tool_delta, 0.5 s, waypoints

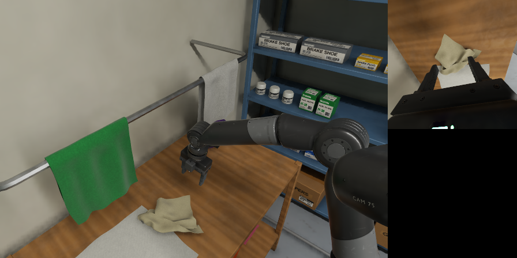R -21 729 697, -14 98 12, 79 18 -59, 73. Camera 1760, -1 59 81, 100 2 0

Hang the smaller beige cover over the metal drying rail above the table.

R508453617479499497500
